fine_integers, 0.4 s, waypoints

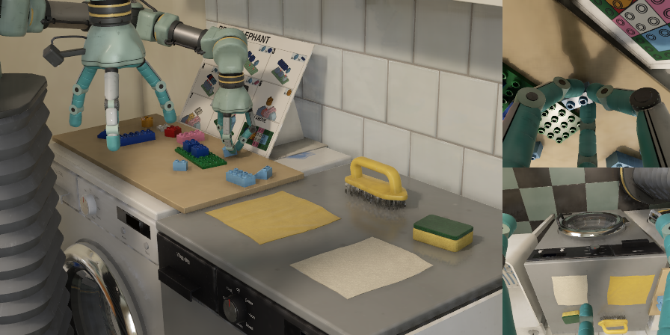R 400 -377 318, 0 0 -100, 0 100 0, 142, tips 0 -82 147, 71 41 147, -71 41 147. L 574 343 41, 0 0 -100, 99 17 0, 8, tips 0 9 143, 11 -4 145, -14 -6 145. Base. Camera 554 -1562 664, 3 94 -34, 100 -4 -3
40047,-37676,31787,-18,-31408,-27,14210,0,-8183,14668,7073,4073,14674,-7075,4073,14674,57362,34325,4107,-20216,-24023,33,820,0,919,14322,1128,-448,14526,-1386,-565,14470,0,0,0

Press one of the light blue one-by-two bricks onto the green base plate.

40068,-37735,31766,-28,-31417,-24,14210,0,-8180,14669,7073,4070,14675,-7073,4070,14675,55331,32493,7520,-18463,-24896,649,985,0,-496,13517,-1771,678,12518,1405,466,12666,23,-41,-11
